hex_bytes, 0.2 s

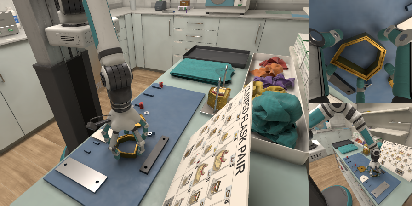R -110 458 460, 0 100 0, 42 0 91, 104, tips 0 -60 147, 57 -19 146, 35 49 147, -35 48 147, -57 -18 147. Base. Camera 496, -2 54 84, 100 4 0

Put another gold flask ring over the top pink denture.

8047FF8108008008006628008268007DA80D8007F37DA80081A7DA80082680D800800800800
